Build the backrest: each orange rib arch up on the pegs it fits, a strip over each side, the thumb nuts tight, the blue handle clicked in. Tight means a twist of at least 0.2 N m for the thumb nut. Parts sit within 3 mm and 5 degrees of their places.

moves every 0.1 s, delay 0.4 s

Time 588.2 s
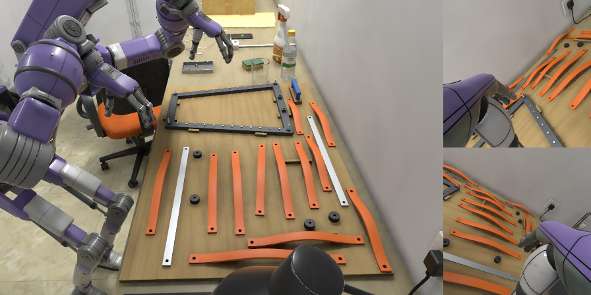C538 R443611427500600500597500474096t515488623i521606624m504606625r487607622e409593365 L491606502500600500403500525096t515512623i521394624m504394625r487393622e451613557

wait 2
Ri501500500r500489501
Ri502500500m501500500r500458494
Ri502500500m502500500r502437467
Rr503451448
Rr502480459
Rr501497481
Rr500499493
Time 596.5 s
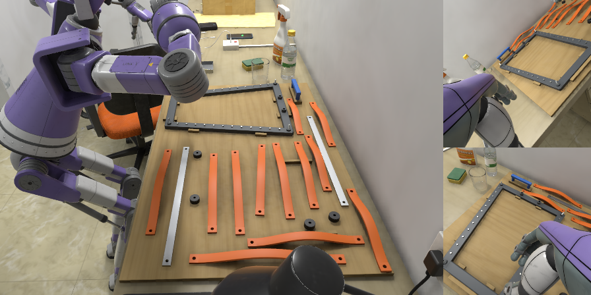C538 R465617512455585528589542515035t515522624i524572625m507572625r490540566e479584423 L419624603500600500404500529096t515512623i521394624m504394625r487393622e324574600

R500469517511536555500e488508479
R513463517510540560500e487508479
R529461513509542565500e485509477
R546462508509543569500e484506479
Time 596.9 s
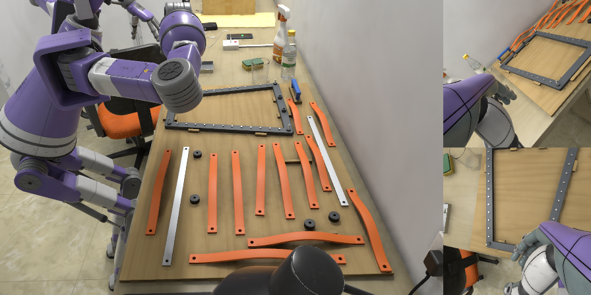C538 R455610519433540562551586500035t515522624i524572625m507572625r490540566e476587417 L419624603500600500404500529096t515512623i521394624m504394625r487393622e324574600

R564468499509545573500e482507478
R578479488509544575500e481509477
R590492475511546579500e480508479
R595508461514546580500e479506479
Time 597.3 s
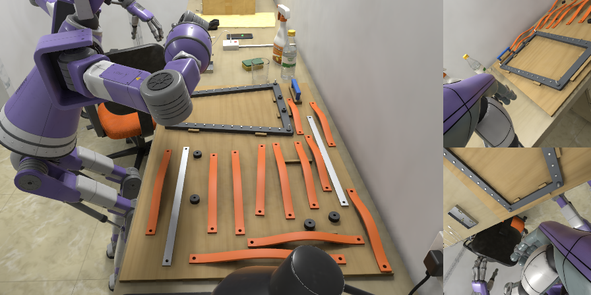C538 R464593527472482594468594509035t515522624i524572625m507572625r490540566e471589409 L419624603501600500404500529096t515512623i521394624m504394625r487393622e324574600

R593525447517546580500
R588542432521548581500
R575556419524550577500
R562562409525552569500
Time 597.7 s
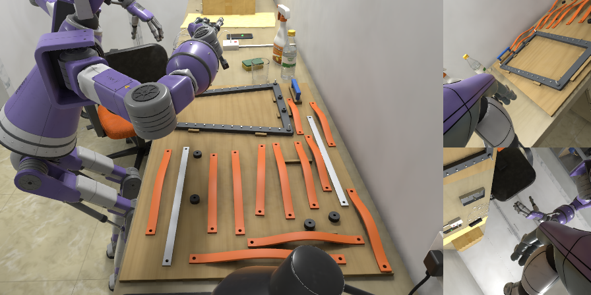C538 R499586520556484581421521558035t515522624i524572625m507572625r490540566e464592400 L420624603501600500404501529096t515512623i521394624m504394625r487393622e324574600

R555556400523555558500e482500487
R549541397519556543500e487496491
R540525400515554530500e493496496
R530519401513553524500
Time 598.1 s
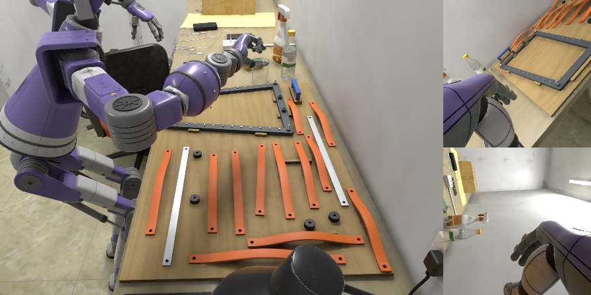C538 R531603494581542541486447583035t515522624i524572625m507572625r490540566e455594392 L420624603501600500404501529096t515512623i521394624m504394625r487393622e324574600

R520514403514553520500
R507512410513551517500
R496510419512549514500
R487509425512548512500
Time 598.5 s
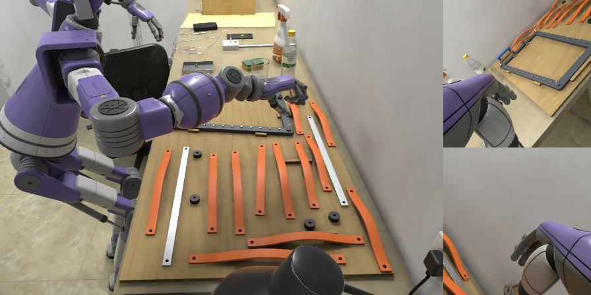C538 R550624446552585504581449530035t515522624i524572625m507572625r490540566e449594388 L419624603501600500404501529096t515512623i521394624m504394625r487393622e324574600

R481507433511545510500
R476505440509543509500e502496500
R473504449508540509500e502496500
R472502458506535508500e502496500
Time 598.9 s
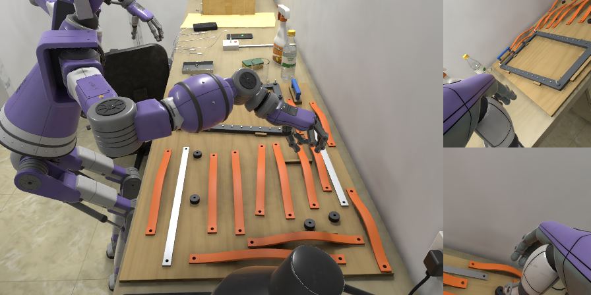C538 R551629410529595493586471459035t515522624i524572625m507572625r490540566e448593388 L419624603501600500404500529096t515512623i521394624m504394625r487393622e324574600

R471502464505532507500
R473500471504529506500
R475500478503525505500
R479499483502521505500
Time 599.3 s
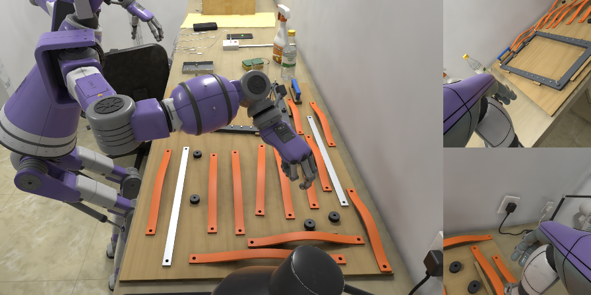C538 R540632387513599495551489415035t515522624i524572625m507572625r490540566e448592388 L419624603500600500404500529096t515512623i521394624m504394625r487393622e324574600

R482499487502517504500
R487499491501512503500
R491499494501508502500
R495500497500505502500
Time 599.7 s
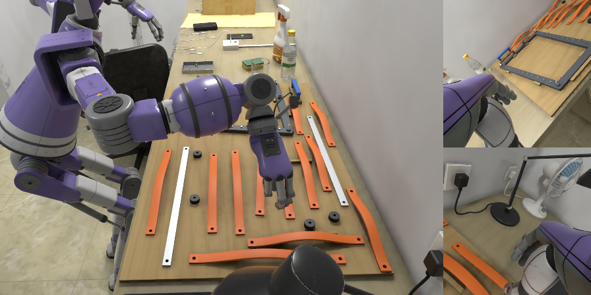C538 R529632377505600498518497402035t515522624i524572625m507572625r490540566e448592388 L419624603500600500404500529096t515512623i521394624m504394625r487393622e324574600

R498500499500502501500
R500500500
hold
hold
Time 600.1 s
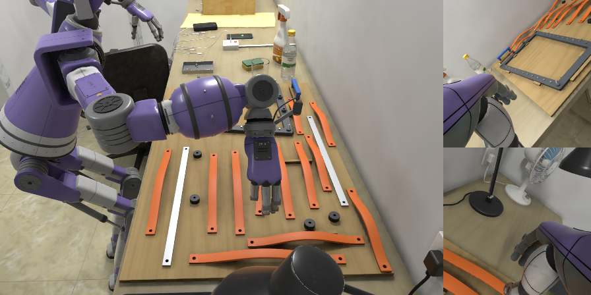C538 R523632373500600500499500400035t515522624i524572625m507572625r490540566e448592388 L419624603500600500404500529096t515512623i521394624m504394625r487393622e324574600

R501513495
R503527490
R504538485
R504540485
R503540488
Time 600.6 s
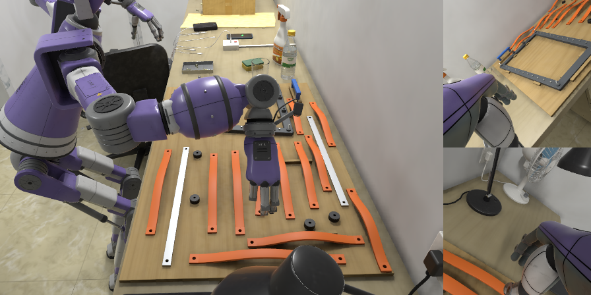C538 R522632373500600500498500400035t515522624i524572625m507572625r490540566e448592388 L419624603500600500404500529096t515512623i521394624m504394625r487393622e324574600

R502538491
R501533495
R501525498e503502502
R500515500
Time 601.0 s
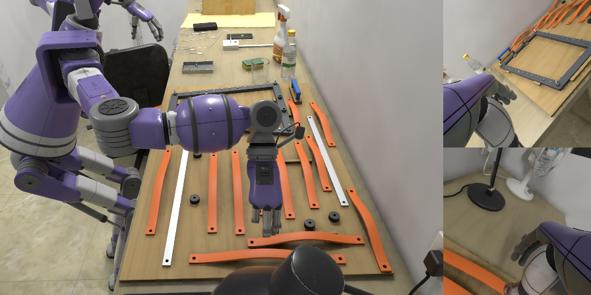C538 R524645368499600500498500400035t515522624i524572625m507572625r490540566e449594388 L420624603500600500404500529096t515512623i521394624m504394625r487393622e324574600

R500505500
hold
hold
R500508500
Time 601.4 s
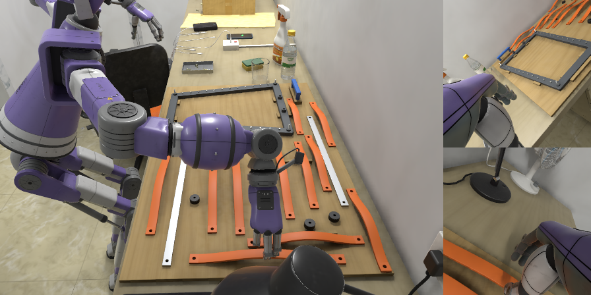C538 R524659365499600500498500400035t515522624i524572625m507572625r490540566e451596390 L420624603500600500404500529096t515512623i521394624m504394625r487393622e324574600

R499516500500501500500
R499518499
R499514499
R500508500
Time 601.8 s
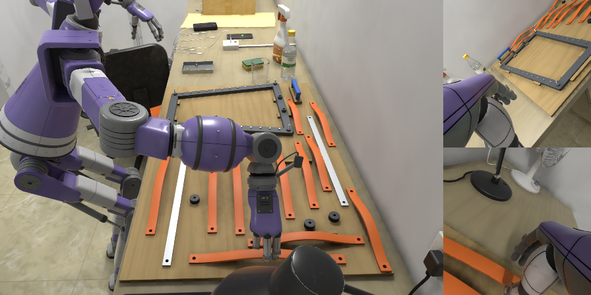C538 R524661365500600500498500400035t515522624i524572625m507572625r490540566e451596390 L419624603500600500404500529096t515512623i521394624m504394625r487393622e324574600

hold
R500500500
hold
hold
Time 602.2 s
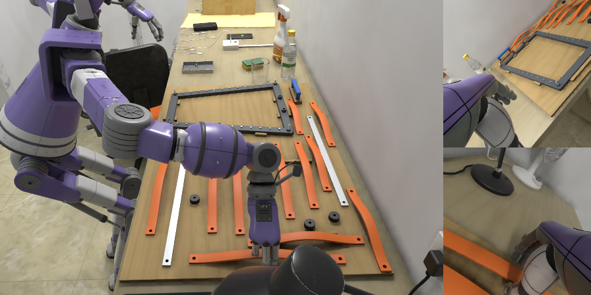C538 R524667365500600500497500400035t515522624i524572625m507572625r490540566e452598390 L420624603500600500404500529096t515512623i521394624m504394625r487393622e324574600

hold
Rt500505500i500495500m500495500
hold
Rt500505500i500495500m500495500
Rt500505500i500495500m500495500
Rt500505500i500495500m500495500
Rt500502500i500495500m500495500
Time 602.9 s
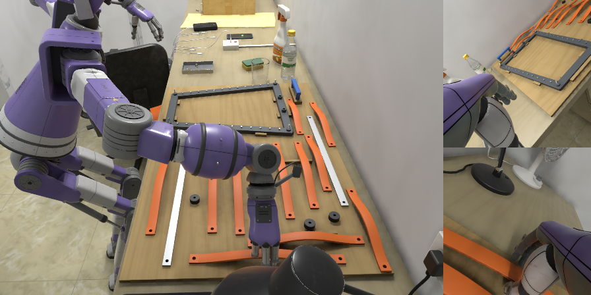C538 R524667365500600500497500400030t515525625i524569625m507570625r490540566e452598391 L419624603500600500404500529096t515512623i521394624m504394625r487393622e324574600

Rt500504499i500499499m500498499
Rt501509497i499497499m500497498r500500498
Rt501515495i499495498m499496497r500500497
Rt501513496m499495497r500500497
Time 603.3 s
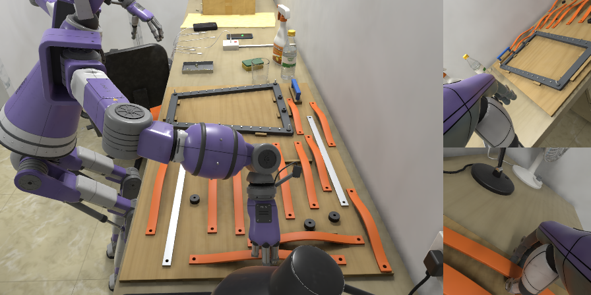C538 R524667365500600500497500400021t515528625i524564626m507564626r490540566e452598391 L419624603500600500404500529096t515512623i521394624m504394625r487393622e324574600

Rm499494498r500498499
Rt501511497m500494498r500498499
Rr500498499
Rr500498499
Ri499494498
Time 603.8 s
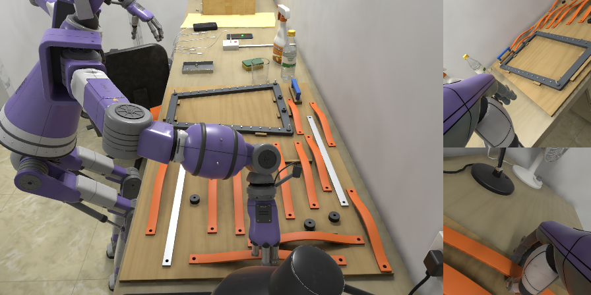C538 R524667365500600500497500400019t515530624i524565625m506565625r490541563e452598391 L420624603500600500404500529096t515512623i521394624m504394625r487393622e324574600

Rr500498500
hold
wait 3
R500496500
R500490500
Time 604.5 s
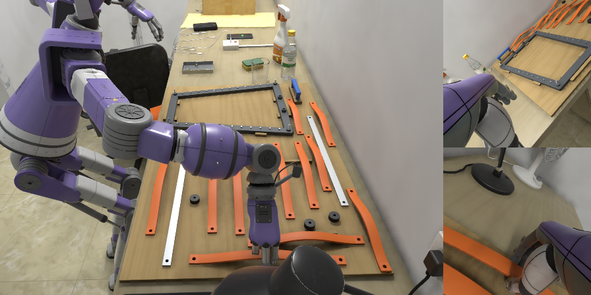C538 R524668365500600500497500400019t515530624i524564625m506565625r490536562e452598391 L419624603500600500404500529096t515512623i521394624m504394625r487393622e324574600

R500474500
R500461503
R502460516500496500500
R504471533500491500500
R506484546500488500500
R507494554500486500500
